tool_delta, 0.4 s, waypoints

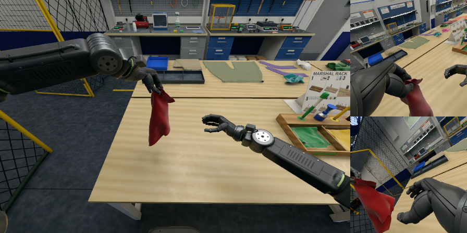R 129 407 358, -98 17 0, 0 0 100, 48, tips 13 9 104, 18 70 105, 3 70 105, -11 70 102, -23 72 92. L -59 265 387, 41 91 -11, -26 0 -97, 0, tips 14 -40 101, 18 -50 105, 3 -46 104, -11 -43 102, -23 -45 92. Base. Head 0 45. Camera 637, 0 71 71, 100 0 0

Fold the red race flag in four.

R501500499t500500500i500500500m500500500r500500500l500500500 L499501500500498500500t502489495i499512496m501503499r500499500l500500500 B500500500
